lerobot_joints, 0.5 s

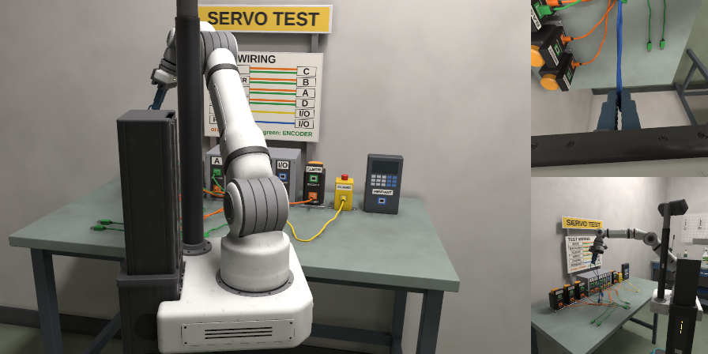R joints -107 38 53 20 77 119, -212 639 374, -38 10 -92, -24 -97 0, 5. Torso joints 535. Base. Camera -16 -860 557, 11 96 -27, 99 -10 2
{"j1.pos": -106.9, "j2.pos": 37.8, "j3.pos": 53.2, "j4.pos": 20.1, "j5.pos": 77.3, "j6.pos": 118.6, "grip.pos": 4, "t1.pos": 534.6, "forward.pos": 0.0, "left.pos": 0.0, "turn_left.pos": 0.0}

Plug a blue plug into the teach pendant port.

{"j1.pos": -105.4, "j2.pos": 35.8, "j3.pos": 52.8, "j4.pos": 21.8, "j5.pos": 79.3, "j6.pos": 117.8, "grip.pos": 6, "t1.pos": 534.6, "forward.pos": 0.0, "left.pos": 0.0, "turn_left.pos": 0.0}
